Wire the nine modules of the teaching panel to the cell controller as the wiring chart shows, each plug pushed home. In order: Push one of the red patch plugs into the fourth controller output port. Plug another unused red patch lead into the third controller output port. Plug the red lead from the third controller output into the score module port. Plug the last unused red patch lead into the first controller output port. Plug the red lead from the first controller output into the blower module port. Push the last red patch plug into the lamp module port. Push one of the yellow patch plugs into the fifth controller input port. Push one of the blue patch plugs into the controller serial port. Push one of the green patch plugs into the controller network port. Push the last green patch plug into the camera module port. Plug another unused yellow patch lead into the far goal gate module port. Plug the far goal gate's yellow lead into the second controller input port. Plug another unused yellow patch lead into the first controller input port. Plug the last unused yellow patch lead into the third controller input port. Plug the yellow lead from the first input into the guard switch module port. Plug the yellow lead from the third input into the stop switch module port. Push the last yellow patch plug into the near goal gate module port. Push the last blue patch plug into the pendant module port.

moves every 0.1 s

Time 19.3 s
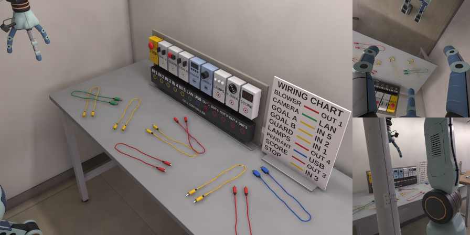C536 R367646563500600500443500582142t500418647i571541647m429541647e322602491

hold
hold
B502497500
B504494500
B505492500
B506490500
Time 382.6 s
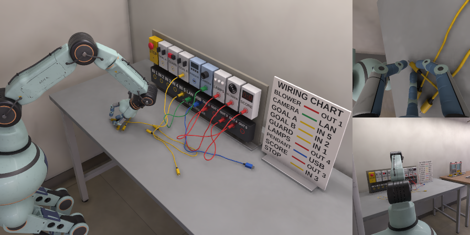C536 R428753601431567527563574476023t500482647i516510647m484515648e414648568

Rm499501501
Ri499499500m499500501
hold
Rm498499500
Rm498498500
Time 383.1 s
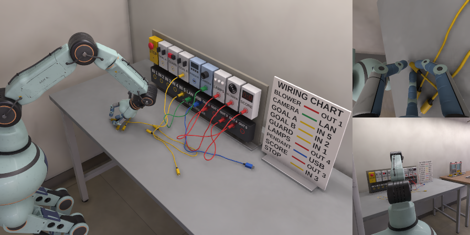C536 R428753601431567527563574476022t500482647i516509647m484513648e414648568

Rm498497500
Rm500496499
R500500500500499500500t500503499i497498499m505495498
R500499500500497500500t500506497i492496496m509494495
R500500500500496500500t500502499i497499499m504498498
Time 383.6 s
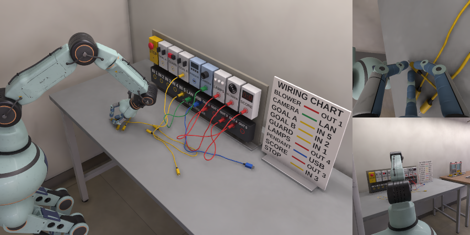C536 R428753601430567525563574478011t500486645i511507645m488507645e414649568

R500504500t500499501i501501501m500500501
R500506500
R501506500
R501505500i502502501m499501500
R500504500m499503500
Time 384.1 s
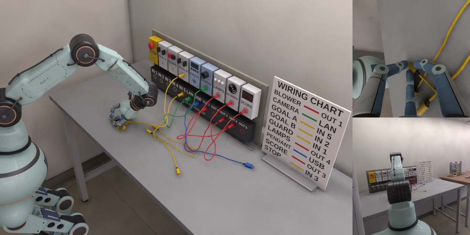C536 R428755601430567524564574479015t500483647i514506646m486504646e414650569

Rm499505501
Rm499506501
Ri501504502m499507502
Ri501505502
Rm499508502
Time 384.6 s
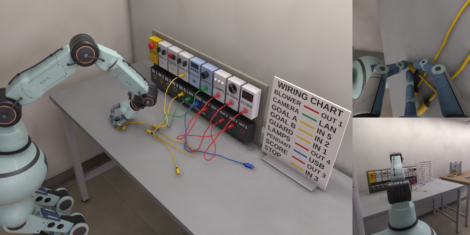C536 R428755601430567524564574478015t500483647i514506646m485505647e414650569

Rm500509501
Ri502506502m500509501
Rm500510501
Ri502506502m500510501
Ri502507502
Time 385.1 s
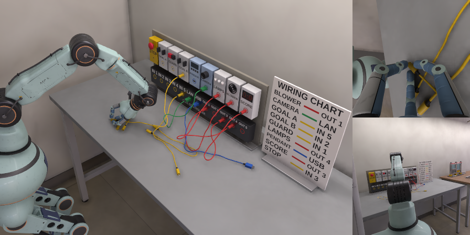C536 R428755601430567524564574478016t500483647i514507647m486506647e414650569

Ri502507501
Rm500510501
Rt500502500i498502500m502503500
Rt500505498i494498498m506499498
Rt500508496i489495495m510496495
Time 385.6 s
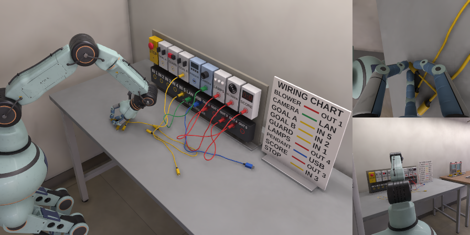C536 R428755601430567523564574478011t500486646i513506646m487504646e414650569

R500504500t500507496i489495495m510497495
Rt500505498m510498496
Rm510500496
hold
hold
Rm510501496
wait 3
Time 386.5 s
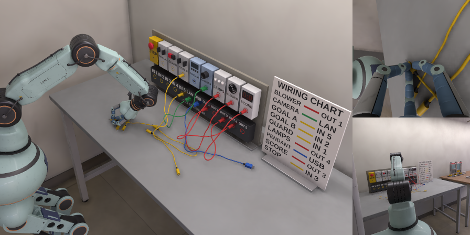C536 R428755601430567524564574478007t500490644i511504645m487501645e414651569

R500501500m511502496
R500495500
R500487501500501500500
R501479504499503498500i490497495m510499496
R503475506498505495500i489497495
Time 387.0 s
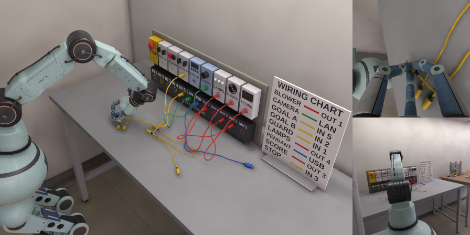C536 R428749602432569525565572476007t500491644i512504646m488504645e412646568

R505480509496508493500t500501499
R506487511495511491500m510498495
R507491511495513490500i489498495
R507493511496513490500
R507493511496513491500
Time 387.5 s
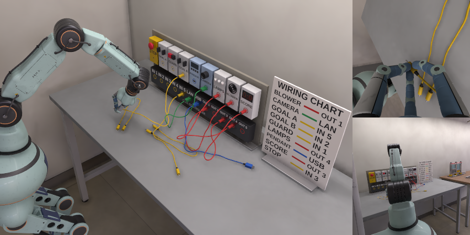C536 R432743608451582531568558455007t500491644i511504646m488503645e403634567

R507493511496514491500
R507494512497514491500t500501500
R507494512497514491500i489498495
R507493512498515491500
R507493512499515491500
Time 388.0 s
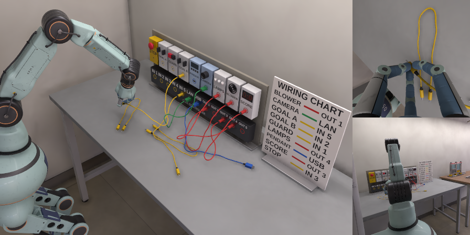C536 R437740615475590537561544434007t500491644i511504646m488503645e394626567

R507493512499515492500
R507493513499515492500
R508494513500515492500i488498494
R509494513501516493500
R508494513501515493500
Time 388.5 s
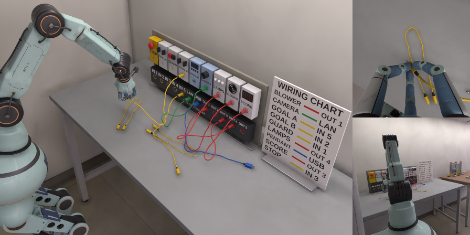C536 R442736622499592540545536418006t500491644i511505645m488503645e387621567

R508494513502515493500m511498495
R507496514502516493500
R508498514503516493500
R509500514503515494500i489499495
R510502513503516495500
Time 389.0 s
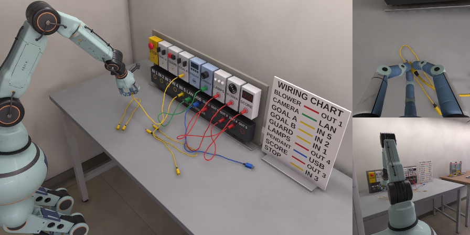C536 R448735630522588541524536410006t500491644i511505645m488503645e382619569

R510502513504516494500
R510502514505515494500m511499495
R510502514505515495500
R510503514505516495500
R511503515505516494500
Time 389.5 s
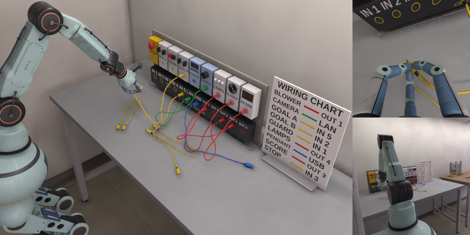C536 R454736637542582539500543410006t500491644i511505645m488503645e382621574

R510502516506515494500i489498495m512499495
R509502515507514494500
R509502513507513494500
R509502512507512494500t500499500
R509502512507512494500i488498494
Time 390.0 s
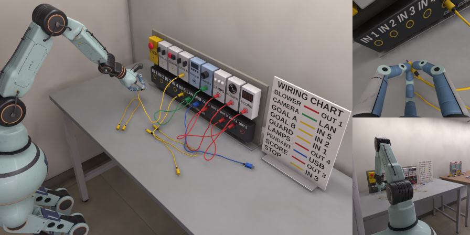C536 R460737644560572536483555418007t500491644i511505645m488503645e384625581

R509502513507512494500
R509502513507511494500t500502499i491496496m510499496
R511503513508511494500
R513502514508511494500
R516502516505508496500i490497495
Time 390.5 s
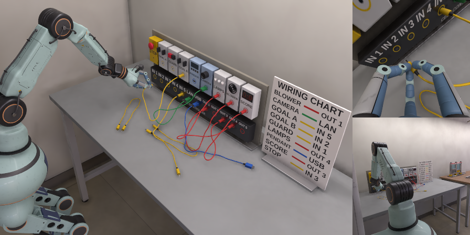C536 R467738651574560531473568431006t500491643i511504646m488503645e386632589

R517501516503505497500
R514500513
R511500510501500499500
R506501505
R502500501
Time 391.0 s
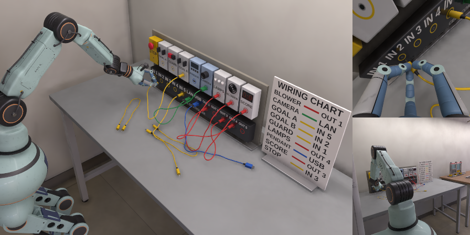C536 R473739657576558530473570434006t500492643i511504646m488503645e388638593

hold
Ri490498495
hold
hold
hold
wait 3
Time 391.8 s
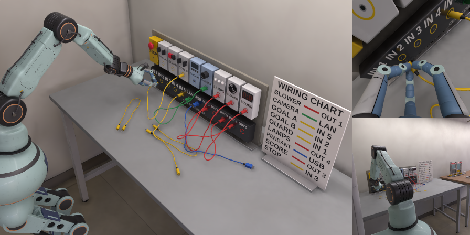C536 R473738657576558530473570434006t500492643i511504645m488503645e388637593

hold
Ri490499495
hold
R500500501i491497496
R501499503500501501500
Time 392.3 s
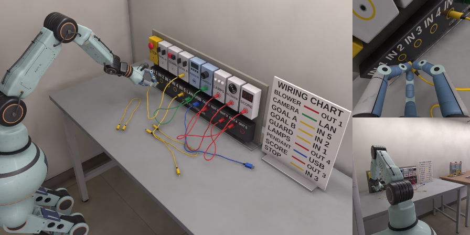C536 R473738657576558530473570434005t500492643i511504645m488503645e388638593

R502498505499502501500
R503498506499502501500
R503498506499502501500
hold
hold
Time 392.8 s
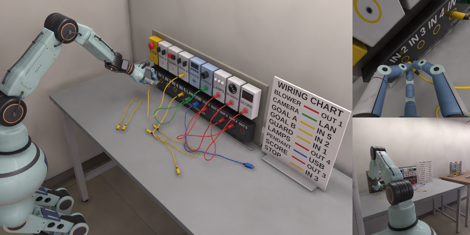C536 R474738659576560527470568433005t500492643i511503646m488503645e388639594

R500500500
hold
hold
hold
hold
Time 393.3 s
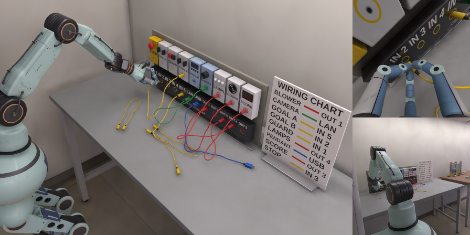C536 R474738659576559527470568434005t500492643i511503646m488503645e388639594

hold
hold
Ri491498495
hold
hold
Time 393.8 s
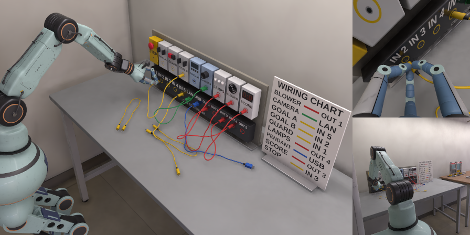C536 R474738659576559527470568434005t500492643i511503645m488503645e388639594

hold
hold
hold
hold
hold
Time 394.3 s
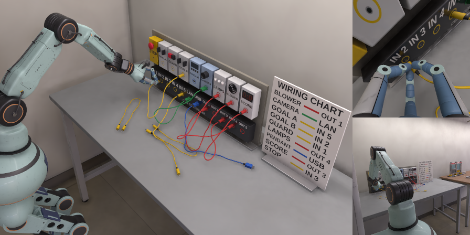C536 R474738659576559527470568434005t500492643i511503645m489503645e388639594

hold
hold
hold
hold
hold
R501502500
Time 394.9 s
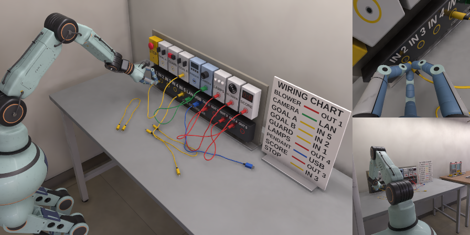C536 R474738659576559527470568434004t500492643i511503645m489503645e388639594

R502503501
R502503501
R502503501
R502502502
R502500503
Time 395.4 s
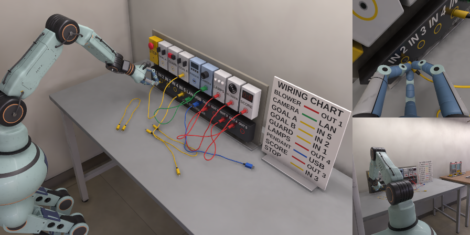C536 R475739660576559527470568434004t500492643i510503645m489503645e389640595

hold
hold
R501500501
hold
hold
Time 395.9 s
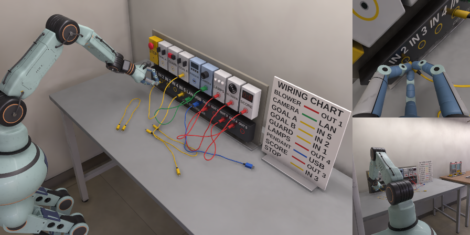C536 R475739660576560527470568433004t500492643i510504645m490504645e389640595

R502499502
R502498503
R503498505
R504498505
Ri491497496
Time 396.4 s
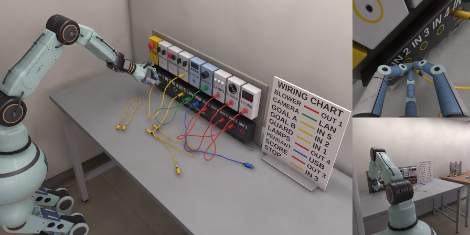C536 R476738661576560526469568433004t500492643i511504645m490504645e389641596

hold
hold
hold
hold
hold
R501500501
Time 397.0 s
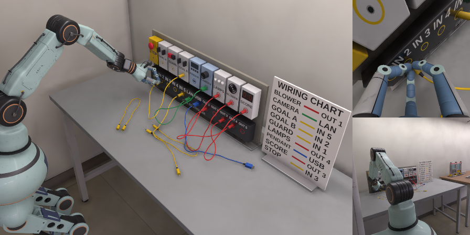C536 R476738662576560527470568433004t500492643i511504645m490504645e389641596

hold
Ri492498496m507498496
Rt500497501i496500498m503500498
R500500500t500490503i504505501m496504501
R498499499t500488504i507506502m493506502
R497500496501499498500t500488503i510508502m490507502
R497502495504497495500
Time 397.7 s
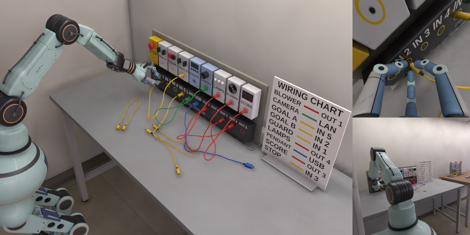C536 R476738661576558527471569434021t500481647i516509646m484509646e389640595

R497504495507495492500t500496500i504503500
R497505495508494491500
R497505496508494491500
R498504496507494491500
R498505496507494491500
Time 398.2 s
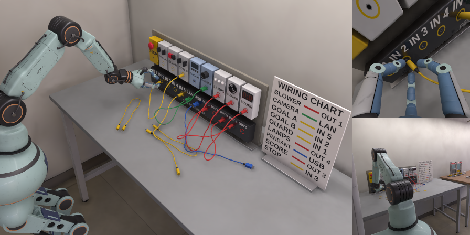C536 R474740659581541542489580442030t500477647i520512646m480512647e392642594

R498505496508494491500
R497506495508494491500
R498505495508494491500
R498504495506495492500
hold
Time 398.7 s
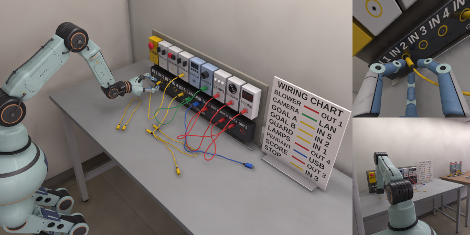C536 R473742657581522555508588453030t500477647i520512646m480512647e397649595

R500501499501499499500
R500500500501500500500
hold
hold
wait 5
R501500500t500502500i498499500m502499500
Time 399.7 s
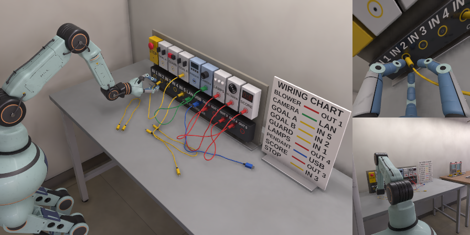C536 R473742657580521556509588454030t500477647i520512646m480512647e398650595

R502500499t500505500i496497500m505497500
hold
Rt500505500i496497500m505497500
Rt500505500i496498500m505497500
Rt500505500i496498500m505497500
